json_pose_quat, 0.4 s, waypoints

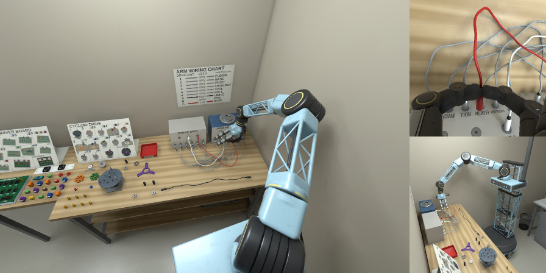R 785 -300 126, 2 15 -99, 15 98 15, 0, tips 0 -7 157, 30 126 156, 0 15 158, -30 127 155. Base. Camera 17 177 1075, 67 -22 -71, -31 -95 0
{"arm": {"position": [0.785, -0.300, 0.126], "rotation": [0.006, 0.076, 0.994, 0.075], "gripper": 0.000, "thumb": [0.000, -0.007, 0.157], "index": [0.030, 0.126, 0.156], "middle": [0.000, 0.015, 0.158], "ring": [-0.030, 0.127, 0.155]}, "base": [0.000, 0.000, 0.000]}

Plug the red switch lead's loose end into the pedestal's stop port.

{"arm": {"position": [0.830, -0.307, 0.115], "rotation": [0.012, 0.075, 0.995, 0.070], "thumb": [0.000, -0.003, 0.155], "index": [0.030, 0.125, 0.156], "middle": [0.000, 0.010, 0.156]}}
